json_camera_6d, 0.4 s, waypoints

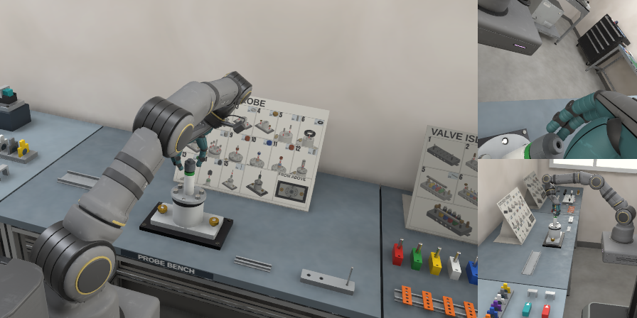R -121 12 1091, -9 87 49, -94 9 -33, 33, tips 12 16 104, 20 62 105, 5 62 106. Base. Camera 1592, 9 -87 -48
{"arm": {"position": [-0.121, 0.012, 1.091], "rotation": [0.328, 0.493, -0.806, -0.940, 0.085, -0.330], "gripper": 0.033, "thumb": [0.012, 0.016, 0.104], "index": [0.020, 0.062, 0.105], "middle": [0.005, 0.062, 0.106]}, "base": [0.000, 0.000, 0.000]}

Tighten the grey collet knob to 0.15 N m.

{"arm": {"position": [-0.121, 0.013, 1.091], "rotation": [0.423, 0.476, -0.772, -0.902, 0.133, -0.412], "gripper": 0.033, "thumb": [0.012, 0.016, 0.104], "index": [0.020, 0.061, 0.106], "middle": [0.005, 0.062, 0.106]}, "base": [0.000, 0.000, 0.000]}
